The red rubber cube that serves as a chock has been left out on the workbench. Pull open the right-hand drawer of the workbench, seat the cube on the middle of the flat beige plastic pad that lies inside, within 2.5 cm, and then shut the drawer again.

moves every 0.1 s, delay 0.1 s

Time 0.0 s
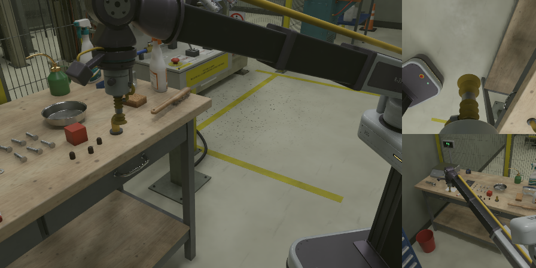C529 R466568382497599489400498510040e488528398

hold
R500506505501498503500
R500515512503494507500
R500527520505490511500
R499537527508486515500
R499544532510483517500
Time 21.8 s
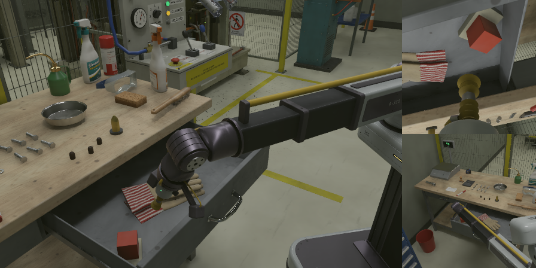C529 R477631400458588522445494417040e516588403

R550502496514502515500
R545507497514502515500
R538511499513501515500
R531516500513501515500
R526520501513501515500
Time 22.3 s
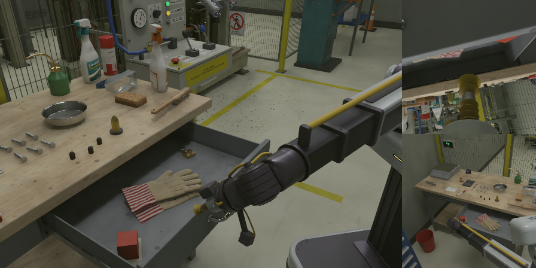C529 R500634399437566541444499417040e547599396

R520524503512501515500
R515527504512501516500
R511530505512500516500
R508532505512500516500
R505533506511500516500
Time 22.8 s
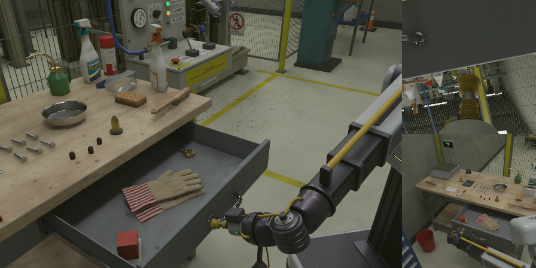C529 R509647401423536553443500418040e562621392

R502533507511500516500
R495532511511500516500
R487528515510500514500
R482519516508500510500
R483509515505500506500
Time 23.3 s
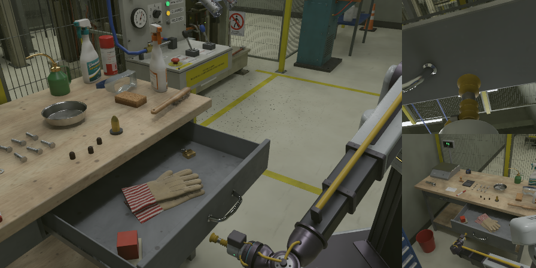C529 R506663406418505557443500418040e563648394

R489503509
hold
hold
hold
R495499504
R490499508
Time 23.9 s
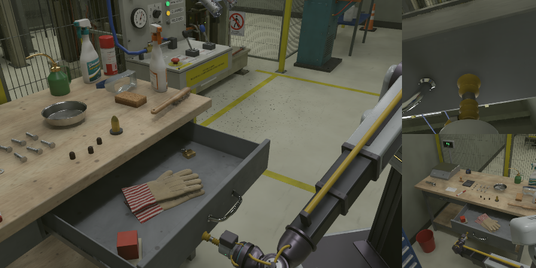C529 R502664409418500557443500418040e559654397

R486500511
R485500511
R482500514
R478500516
R469500522
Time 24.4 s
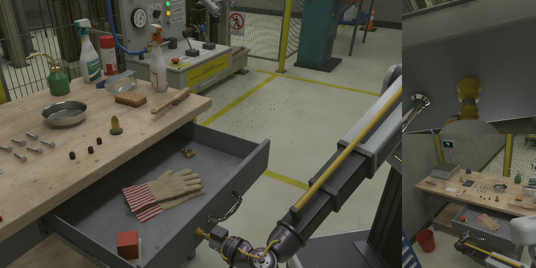C529 R496664414418500557443501418040e554654401

R460500528
R456500532
R454500533
R455500533
R455500533
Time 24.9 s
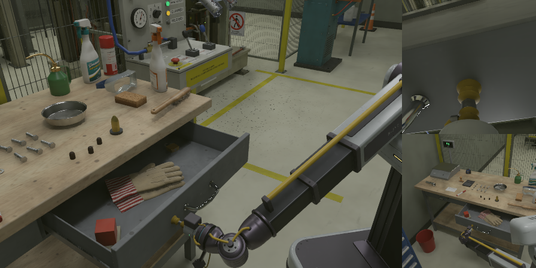C529 R478664426418500557443501418040e537654411

R455500533
R455500533
R454500534
R455500534
R455500534
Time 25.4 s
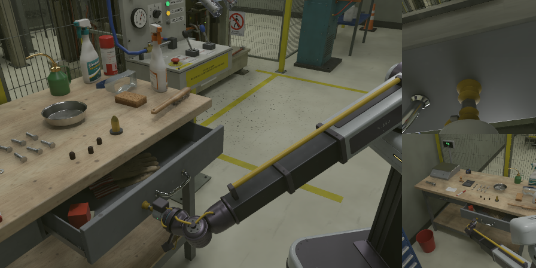C529 R456664441418500557443501418040e517655423

R456500533
R457500532
R461500529
R468500524
R476500519
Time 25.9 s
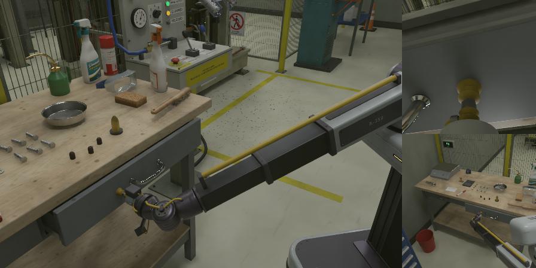C529 R435664456418500557443501418040e497655435

R483500514
R488500511
R490500508
R491500508
R491500508
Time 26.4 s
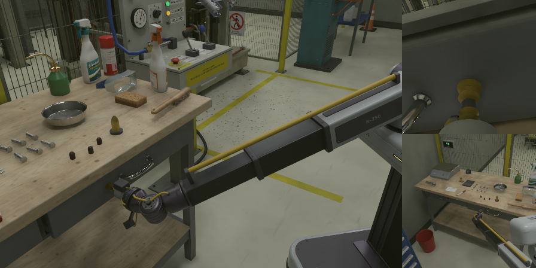C529 R427664461418500557443501418040e489655440

R491500508
R494500506
hold
R500500500
hold
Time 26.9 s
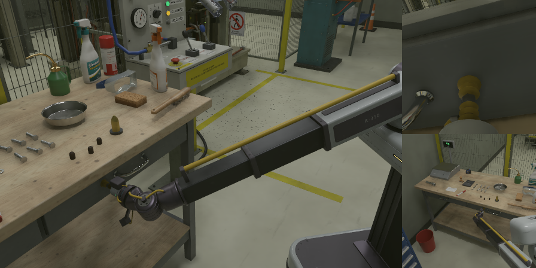C529 R423664464418500557443501418040e486655443

hold
R508500494499500499500
R518500487498500498500
R530498479496500496500
R537497474494500493500
R540492471492500489500
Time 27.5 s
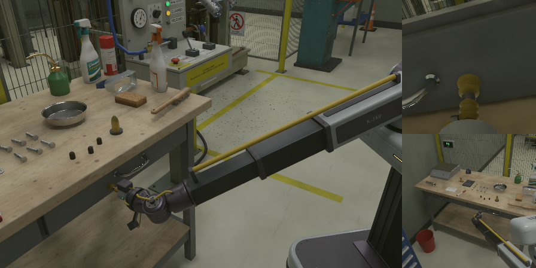C529 R432664458418506557443500418040e492654439

R538489473491500486500
R533486477490500485500
R528485480489500485500
R524484483489500485500
R521483485489500484500
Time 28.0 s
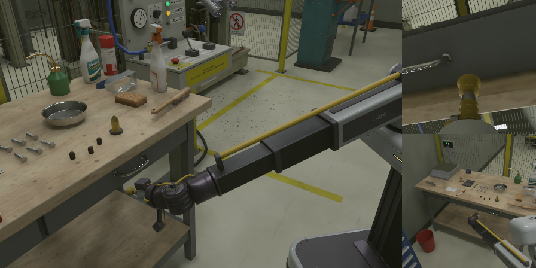C529 R449657446423534553443500418040e508637430

R520484486489500484500
R519483486489500485500
R518484487490500486500
R517485488490500486500
R513489491492500489500
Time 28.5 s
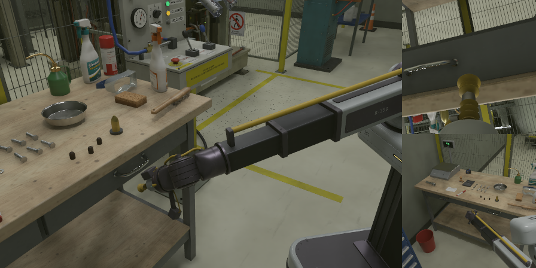C529 R458650440434560545443500418040e513617427

R509492494495500493500
R504497497497500496500
hold
R500499500
hold
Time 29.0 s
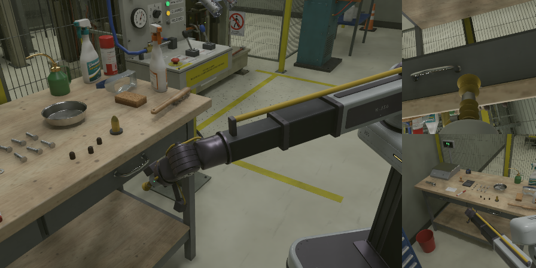C529 R462646437442571540444500417040e514609427

hold
hold
hold
hold
hold
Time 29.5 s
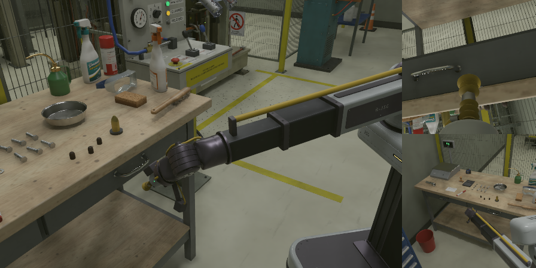C529 R462646437442571540443500418040e514609427

hold
hold
hold
hold
hold
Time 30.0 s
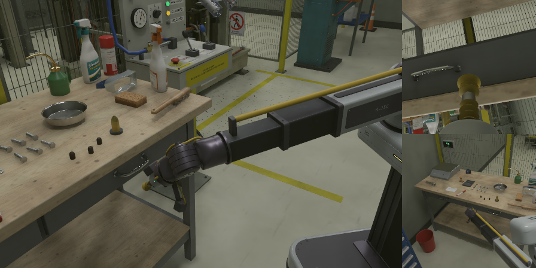C529 R462646437442571540443500418040e514609427

done
